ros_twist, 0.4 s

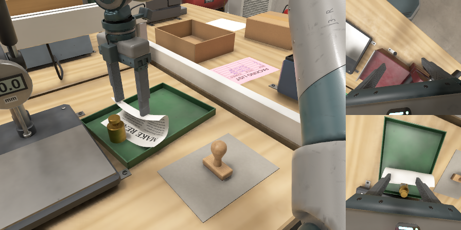R 418 -636 72, 0 0 -100, -83 56 1, 89. L 678 -79 245, 0 0 -100, 0 100 0, 128. Camera 213 -121 409, 16 -81 -57, -98 -17 -3

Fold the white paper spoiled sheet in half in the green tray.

right_twist: {linear: {x: 0.012, y: 0.010, z: -0.024}, angular: {x: -0.01, y: -0.01, z: 0.16}}
right_gripper: {position: 0.089}
left_twist: {linear: {x: 0.000, y: 0.000, z: 0.000}, angular: {x: 0.00, y: 0.00, z: 0.00}}
left_gripper: {position: 0.128}
